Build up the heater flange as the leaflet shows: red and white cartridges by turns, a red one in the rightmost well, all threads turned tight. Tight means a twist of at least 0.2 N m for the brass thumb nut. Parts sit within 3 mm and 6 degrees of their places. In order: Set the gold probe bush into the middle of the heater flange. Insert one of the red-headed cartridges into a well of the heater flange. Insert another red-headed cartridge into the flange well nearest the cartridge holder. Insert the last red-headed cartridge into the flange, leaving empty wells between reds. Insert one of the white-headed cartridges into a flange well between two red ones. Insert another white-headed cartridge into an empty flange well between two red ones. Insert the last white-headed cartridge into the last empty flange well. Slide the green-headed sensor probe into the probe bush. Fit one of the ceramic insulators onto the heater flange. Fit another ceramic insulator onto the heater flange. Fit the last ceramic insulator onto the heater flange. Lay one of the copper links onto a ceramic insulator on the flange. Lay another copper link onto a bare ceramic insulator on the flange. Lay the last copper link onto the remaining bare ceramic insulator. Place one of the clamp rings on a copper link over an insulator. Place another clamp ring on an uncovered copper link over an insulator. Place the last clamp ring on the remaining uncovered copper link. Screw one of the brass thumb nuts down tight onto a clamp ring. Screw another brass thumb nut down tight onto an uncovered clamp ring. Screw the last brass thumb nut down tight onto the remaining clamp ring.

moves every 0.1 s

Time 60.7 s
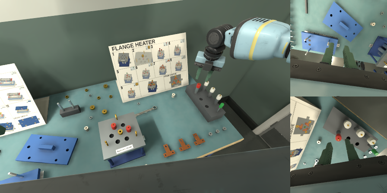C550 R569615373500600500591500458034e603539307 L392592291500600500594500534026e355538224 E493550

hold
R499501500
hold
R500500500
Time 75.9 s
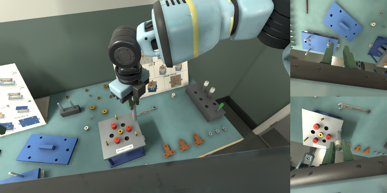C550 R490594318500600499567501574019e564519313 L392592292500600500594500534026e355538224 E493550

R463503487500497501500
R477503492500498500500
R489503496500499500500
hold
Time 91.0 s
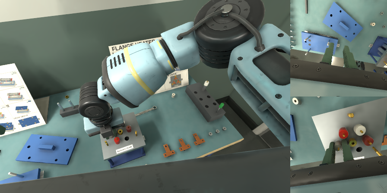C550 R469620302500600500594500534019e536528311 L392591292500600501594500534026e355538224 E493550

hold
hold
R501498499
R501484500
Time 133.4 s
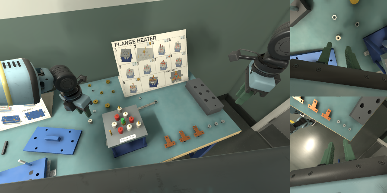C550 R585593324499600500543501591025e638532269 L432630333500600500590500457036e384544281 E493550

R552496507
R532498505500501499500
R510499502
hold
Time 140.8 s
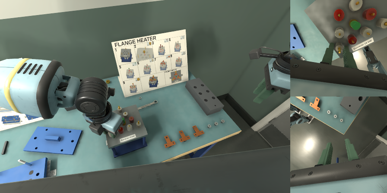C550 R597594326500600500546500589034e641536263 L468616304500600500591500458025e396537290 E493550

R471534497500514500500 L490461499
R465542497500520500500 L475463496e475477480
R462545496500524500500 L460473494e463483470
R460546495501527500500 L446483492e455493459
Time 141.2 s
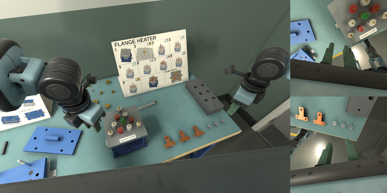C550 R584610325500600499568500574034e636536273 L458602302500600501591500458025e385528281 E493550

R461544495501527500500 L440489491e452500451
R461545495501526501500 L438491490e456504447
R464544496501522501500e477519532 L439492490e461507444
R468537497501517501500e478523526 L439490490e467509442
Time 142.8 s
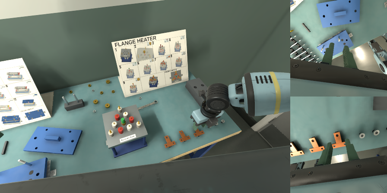C550 R561643322500600500594500533034e621548294 L392592291500600500591500458025e355539224 E493550

R499527501
R500517500
hold
R500501500
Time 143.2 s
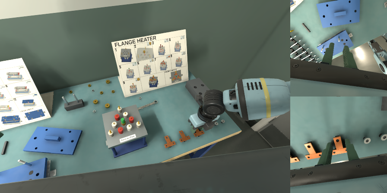C550 R561649322500600500594500533034e618552296 L392592291500600500591500458025e355539223 E493550

hold
hold
R500500500500500500466
hold
hold
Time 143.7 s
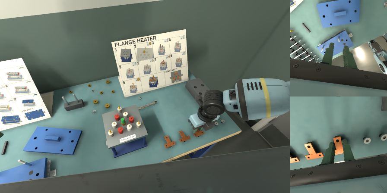C550 R561649322500600500594500533017e618552296 L392592291500600500591500458025e355539224 E493550

hold
hold
hold
R500490500
R500474500e507485495
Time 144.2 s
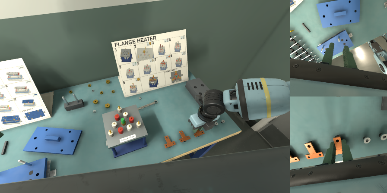C550 R561648322500600500594500533017e619551295 L392592291500600500591500458025e355539223 E493550

R496458501e507478495
R489448501e504476497
R476450501e494479506
R460459502500501500500e479482519
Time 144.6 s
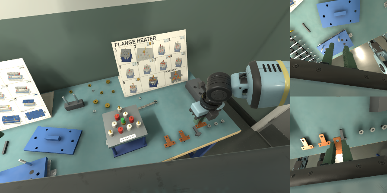C550 R555628323500600500594500533017e620542295 L392592292500600500591500458025e355539224 E493550

R448472503e465487529
R441481504499500500500e456492531
R439486504e450494529
R438489503e447495526
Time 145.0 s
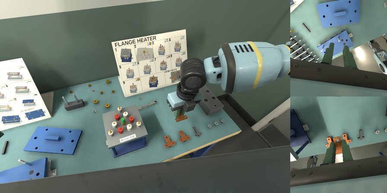C550 R531618325500600500594500533017e601538308 L392592291500600500591500458025e355539224 E493550

R438491502e446498522
R439489503e446499518
R438488504e445498513
R439490504e444500509
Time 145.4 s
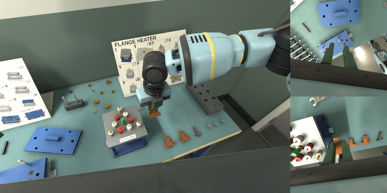C550 R504613325501600499594500533017e576537316 L392592291500600500591500458025e355539224 E493550

R440489504e445499504
R443492502500500501500e447502500
R452494502e455502497
R467499502
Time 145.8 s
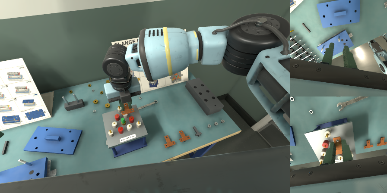C550 R480610327500600499594500533017e553537316 L392592291500600500591500458025e355539224 E493550

R482502501
R493501501
hold
hold
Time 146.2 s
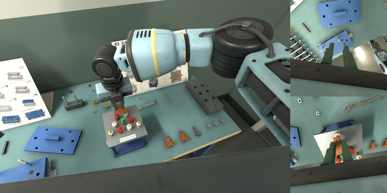C550 R475610327500600499594501533017e548538316 L392592291500600500591500458025e355539224 E493550

hold
R500501500
R500502500
R500503500499499500500
R500504500
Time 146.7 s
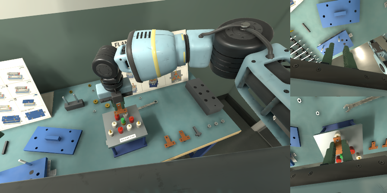C550 R475611327500600498594501533017e548539316 L392592291500600500591500458025e355539224 E493550

R500503500500500500500
R500502500
R500502499
R500503499
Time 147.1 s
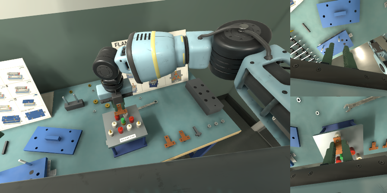C550 R475612327500600498594501533017e548540316 L392592291500600500591500458025e355539224 E493550

R500502500
hold
hold
hold
R500504500
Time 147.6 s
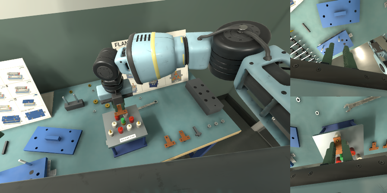C550 R475613327500600498594501533017e548540316 L392592291500600500591500458025e355539224 E493550

R500507500
R500509500
R500508500
hold
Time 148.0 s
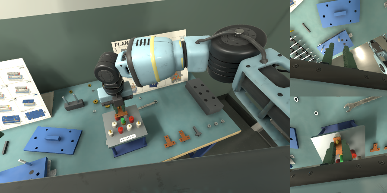C550 R475616328500600499594501533017e548542316 L392592291500600500591500458025e355539224 E493550

R500503500
hold
hold
R500502500500500500517
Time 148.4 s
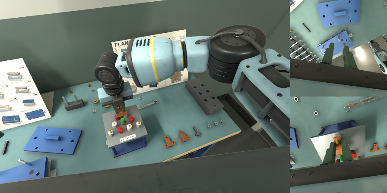C550 R475616327500600498594501533018e548542316 L392592291500600500591500458025e355539224 E493550

hold
hold
hold
R500497499500498500500
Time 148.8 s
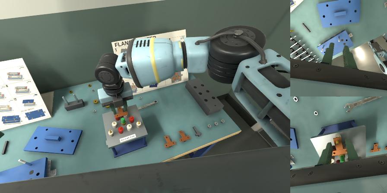C550 R475617327500600499594501534034e548542316 L392592291500600500591500458025e355539224 E493550

R502483499500490499500
R505469498499480499500
R514471495499472500500e517481502
R524483492499466500500e525486503
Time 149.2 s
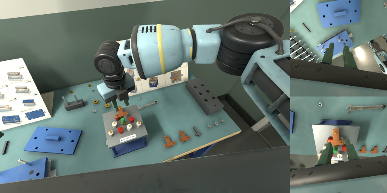C550 R479606326500600498578501563034e552537316 L392592291500600500591500458025e355539224 E493550

R529495491499464500500
R528503491499464500500
R527508490499463499500
R526508491500463499500e523502500
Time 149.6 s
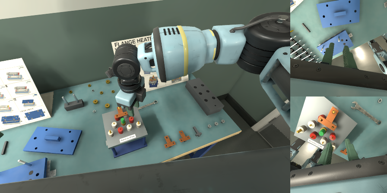C550 R491607321501600498532501595034e564536317 L392592291500600500591500458025e355539223 E493550

R525508492500464500500e523500499
R525507492499464500500e523501498
R524507492499464500500e522502497
R524507492499463500500
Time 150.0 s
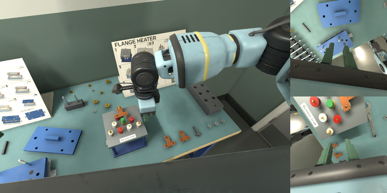C550 R502610318501600499478501598034e574537316 L392592291500600500591500458025e355539224 E493550

R523507492499463499500
R523507492500463499500
R524507492500464500500
R525507492499464500500e524500494
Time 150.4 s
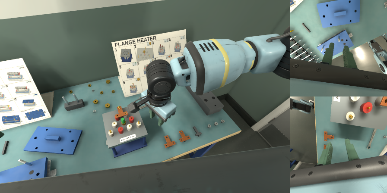C550 R511613315502600500435501576034e584539314 L392592291500600500591500458025e355539224 E493550

R525508491499463500500e522499494
R523509492499463500500
R520516493499463500500
R516523495500464500500
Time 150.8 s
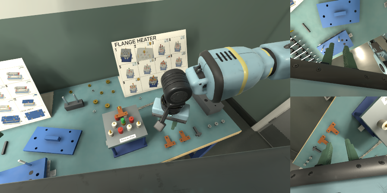C550 R522619311501600500403501522034e593540311 L392592291500600500591500458025e355539223 E493550

R512532496499463500500
R507534498499465500500e501514499
R504534499500470501500e497513501
R501530499500476501500e495512501
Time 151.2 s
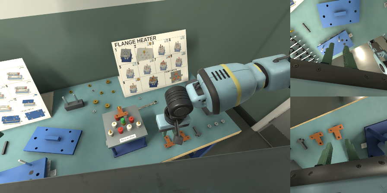C550 R525632310501600500402501478034e594546311 L392592291500600500591500458025e355539224 E493550

R501519499500486500500
R500505501
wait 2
R500499500500500500500
hold
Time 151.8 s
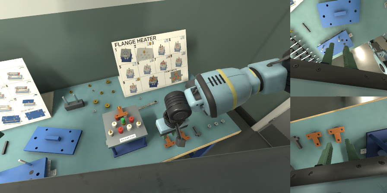C550 R525637310501600500406500466034e593548311 L392592291500600500591500458025e355539224 E493550

R501508500
R502523500500501500500
R502530500
R501526499
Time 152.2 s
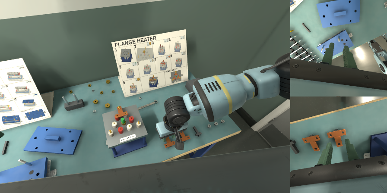C550 R526644310501600500406500467034e592553311 L392592291500600500591500458025e355539224 E493550

R500516500
R500507500
hold
hold
hold
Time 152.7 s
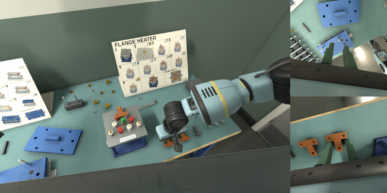C550 R526649310501600500406500467034e592556311 L392592291500600500591500458025e355539224 E493550

hold
R501500500500501501500
hold
R500500500500500500500
hold
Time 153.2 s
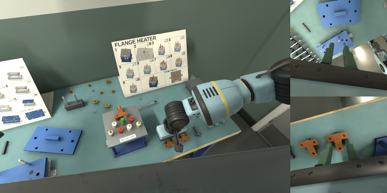C550 R526649310500600500405500468034e592556311 L392592291500600500591500458025e355539224 E493550

R500500500500500500466
hold
hold
hold
hold
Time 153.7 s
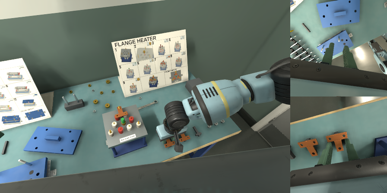C550 R526649310500600500405500468031e592556311 L392592291500600500591500458025e355539224 E493550

hold
hold
hold
R500498500
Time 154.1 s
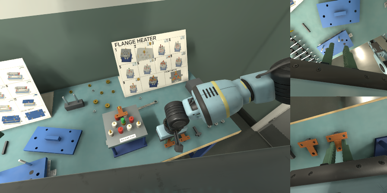C550 R526649310500600500405500468017e592556311 L392592291500600500591500458025e355539224 E493550

R500483500
R499466500500502500500
R497456500500515500500
R496454500499529500500e506476500
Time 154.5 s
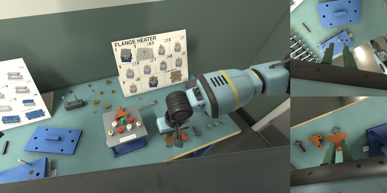C550 R525634310500600500401500483017e595550311 L392592291500600500591500458025e355539224 E493550

R493458501499536500500e502479501
R490464501500538500500e497485502
R487470501500538500500e493488503
R484474501499539500500e489490504
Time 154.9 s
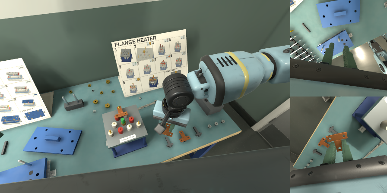C550 R521619310500600499408500539017e595542311 L392592291500600500591500458025e355539223 E493550

R481478502499539500500e485492505
R479481503500539500500e482493506
R476484502500538500500e478494507
R473487502500538500500e475495507
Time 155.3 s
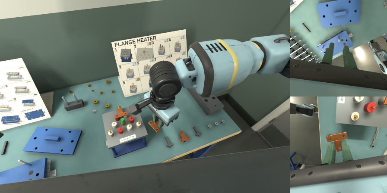C550 R512612311500600499439501579017e587538313 L392592291500600500591500458025e355539223 E493550

R471489503500539500500e472496506
R469491503500538500500e470497505
R465494503500538500500e467498505
R465497503500535500500e466500504
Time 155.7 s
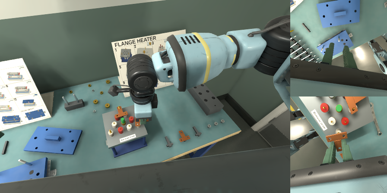C550 R496608313500600498499502600017e573537316 L392592291500600500591500458025e355539224 E493550

R474502503500524500500e475503503
R485506502500514501500e486504501
R495506500500506501500e495504501
hold
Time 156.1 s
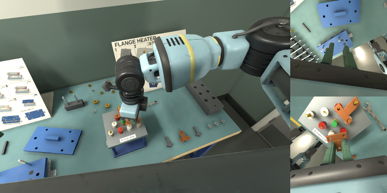C550 R491609313499600498518502598017e566538317 L392592291500600500591500458025e355539223 E493550

R500501500500500500500
R500499501
hold
hold
R501501500
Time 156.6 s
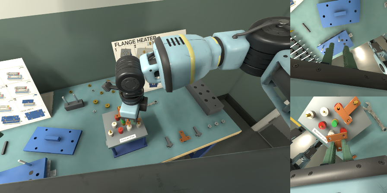C550 R491609313499600498518502598017e566538317 L392592291500600500591500458025e355539223 E493550

R502503500
R502504500501499500500
R501504500
R500503500500500500500
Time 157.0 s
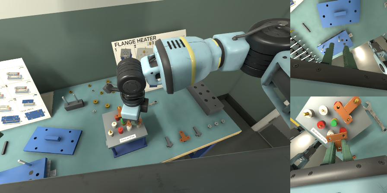C550 R491611313499600499517501598017e566539317 L392592291500600500591500458025e355539223 E493550

R500503500
R500502500
R500502500
hold
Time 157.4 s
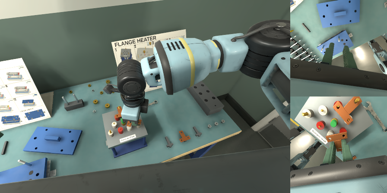C550 R491612313499600499518501598017e566540317 L392592291500600500591500458025e355539223 E493550

hold
R500500500
hold
R500501500
R500504500
R500507500
R500508500
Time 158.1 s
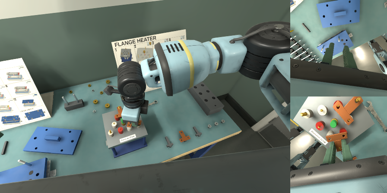C550 R491614313499600499518501598017e566541317 L392592291500600500591500458025e355539223 E493550

R501508500
hold
hold
R500501500500500500510
